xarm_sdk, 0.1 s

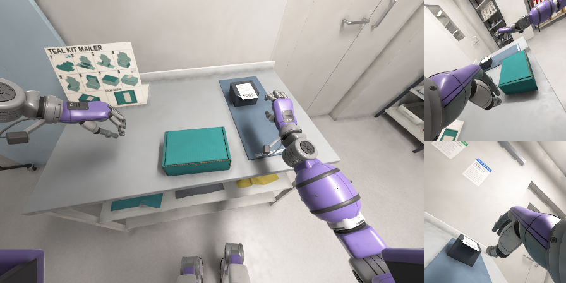R 571 -210 980, 84 8 -54, 53 6 84, 37, tips 15 21 124, 21 73 125, 4 73 125, -13 73 122. L 422 293 1002, 9 -15 -98, -51 85 -17, 4, tips 15 -38 124, 21 -56 125, 4 -56 125, -12 -57 121. Base. Head 0 54. Camera 126 0 1373, 58 0 -81, 0 -100 0
right.set_servo_cartesian([571.0, -210.1, 979.5, 122.4, 0.2, 95.9])
right.set_gripper_position(327)
right.move_thumb(15.1, 20.7, 124.4)
right.move_index(21.1, 72.6, 125.3)
right.move_middle(4.1, 72.8, 125.4)
right.move_ring(-12.5, 72.9, 121.7)
left.set_servo_cartesian([421.8, 292.9, 1001.6, -170.0, -0.1, -149.1])
left.set_gripper_position(31)
left.move_thumb(15.1, -37.5, 124.2)
left.move_index(20.9, -56.3, 124.9)
left.move_middle(3.9, -55.9, 125.1)
left.move_ring(-12.5, -56.6, 121.4)
base.move(0.0, 0.0, 0.0)
head.move(0.0, 54.5)

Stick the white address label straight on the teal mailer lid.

right.set_servo_cartesian([571.2, -209.8, 979.2, 122.4, 0.2, 95.9])
right.move_thumb(15.2, 20.3, 123.8)
right.move_index(21.1, 73.3, 125.2)
right.move_middle(4.1, 72.1, 125.3)
left.set_servo_cartesian([421.9, 293.2, 1001.4, -170.0, -0.1, -149.2])
left.move_thumb(15.2, -37.3, 124.1)
left.move_middle(3.9, -55.7, 125.7)
base.move(6.8, -20.8, 2.0)
head.move(0.2, 54.4)
